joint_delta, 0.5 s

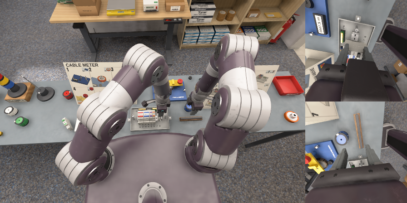R joints 15 24 51 99 -1 6 -103, 339 -268 134, 0 0 -100, -100 3 0, 55. L joints -44 49 14 102 -1 16 -46, 335 -78 144, 0 1 -100, -100 2 0, 44. Torso joints 848. Base. Camera 6 -8 904, 46 -4 -89, -8 -100 0

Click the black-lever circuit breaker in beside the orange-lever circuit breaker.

R500500500500503500497500 L505581523447504447487490 B500500500
